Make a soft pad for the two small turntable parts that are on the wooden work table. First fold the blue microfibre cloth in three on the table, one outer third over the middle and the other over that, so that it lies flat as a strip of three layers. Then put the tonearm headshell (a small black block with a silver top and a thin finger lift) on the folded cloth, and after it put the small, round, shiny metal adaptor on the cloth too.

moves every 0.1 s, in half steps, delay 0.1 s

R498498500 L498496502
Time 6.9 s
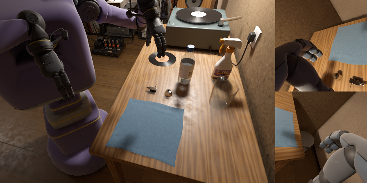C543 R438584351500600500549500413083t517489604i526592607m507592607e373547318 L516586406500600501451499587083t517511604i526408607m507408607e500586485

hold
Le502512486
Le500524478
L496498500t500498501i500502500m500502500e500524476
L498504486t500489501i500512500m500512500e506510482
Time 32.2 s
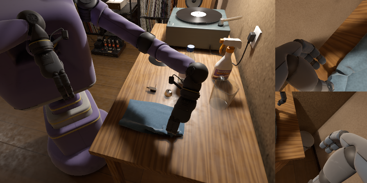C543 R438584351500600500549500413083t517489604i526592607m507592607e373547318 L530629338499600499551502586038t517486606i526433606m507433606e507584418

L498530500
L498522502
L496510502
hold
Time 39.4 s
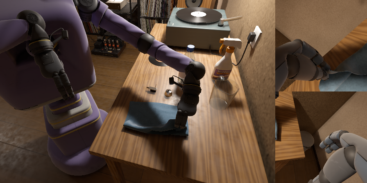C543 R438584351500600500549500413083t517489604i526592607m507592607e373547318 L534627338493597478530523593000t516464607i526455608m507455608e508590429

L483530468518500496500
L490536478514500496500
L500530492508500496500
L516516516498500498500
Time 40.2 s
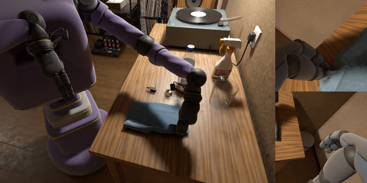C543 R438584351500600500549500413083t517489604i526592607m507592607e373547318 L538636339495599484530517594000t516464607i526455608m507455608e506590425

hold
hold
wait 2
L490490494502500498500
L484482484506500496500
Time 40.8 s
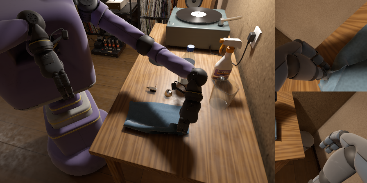C543 R438584351500600500549500413083t517489604i526592607m507592607e373547318 L538636339494599484530517594000t516464607i526455608m507455608e506590425

L477474470512500496500
L473474458518498496500
L477486450520492494500
L481498446522488494500
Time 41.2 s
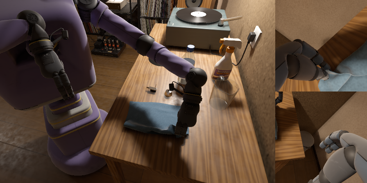C543 R438584351500600500549500413083t517489604i526592607m507592607e373547318 L534632332498600493529507595000t516464607i526455608m507455608e505586416

L487506444520486494500
L493508444516486494500
L499508454510488494500
L497504470506492496500
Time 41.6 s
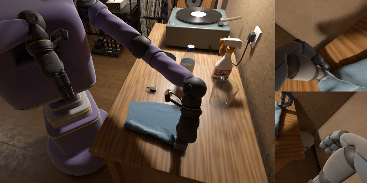C543 R438584351500600500549500413083t517489604i526592607m507592607e373547318 L533634320502600507519493598000t516464607i526455608m507455608e498577398

L494502490504496498500e463450441
hold
L496496506500500498500
hold
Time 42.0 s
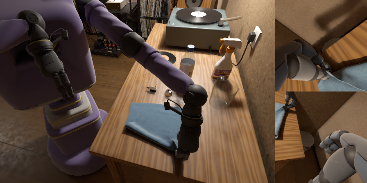C543 R438584351500600500549500413083t517489604i526592607m507592607e373547318 L533635317503600509517491598000t516464607i526455608m507455608e493571390

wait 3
Lt504468484i500522486
Lt503476490i500516490m500509495
Lt501499498i500499497m500493500
Lt501513499i500488498m500485499
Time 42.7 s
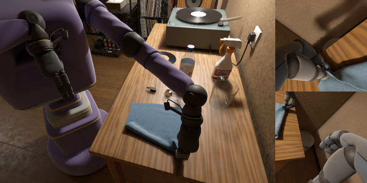C543 R438584351500600500549500413083t517489604i526592607m507592607e373547318 L533635317504600509517490598000t516464607i526454608m507454608e493571390

Lt500519499i500482499
Lt500521499i500483499m500486499
Lt500512500i500492500m500492500
hold
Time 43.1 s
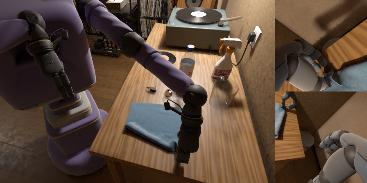C543 R438584351500600500549500413083t517489604i526592607m507592607e373547318 L533635317504600509517490598030t517483606i526437606m507437606e493571390

Lt500501500
Lt500499500
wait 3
L494482508496500500500
L492470512494500502500
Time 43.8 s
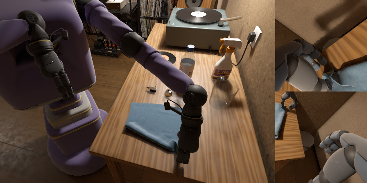C543 R438584351500600500549500413083t517489604i526592607m507592607e373547318 L533634317503600508517492598031t517483606i526436607m507436607e496573394

L492468516492502502500
L488460518490504504500
L483458530488504504500
L481456538488504504500
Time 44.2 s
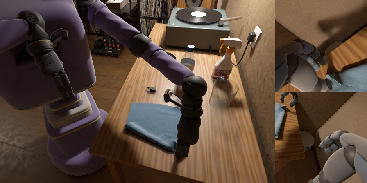C543 R438584351500600500549500413083t517489604i526592607m507592607e373547318 L531627321501600501519499598031t517483606i526436607m507436607e503580407

L471468553492510502500
L459484567496518502500
L453498579500522500500
L453502583500522500500
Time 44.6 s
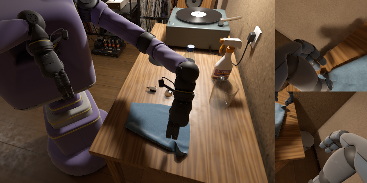C543 R438584351500600500549500413083t517489604i526592607m507592607e373547318 L524623334500600497529503596031t517483606i526436607m507436607e509586425

L453504583502520500500
L453504581502520500500
L453504581502520500500e511494576
L455506581502520500500
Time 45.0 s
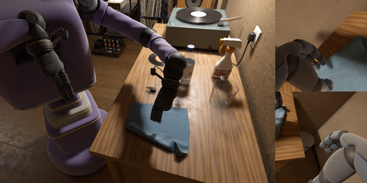C543 R438585351500600500549500413083t517489604i526592607m507592607e373547318 L514625352500600498543502590031t517483606i526436607m507436607e511587443

L463504567502516500500
L473500546500512500500
L484500526
L492498510
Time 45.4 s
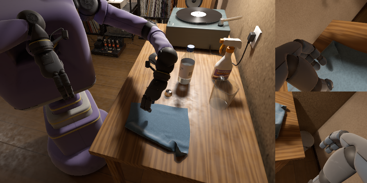C543 R438584351500600500549500413083t517489604i526592607m507592607e373547318 L509626363500600498551502586031t517483606i526436607m507436607e512585454

hold
hold
L498504504t500497500i500503500m500503500
L496510506t500488500i500512500m500512500
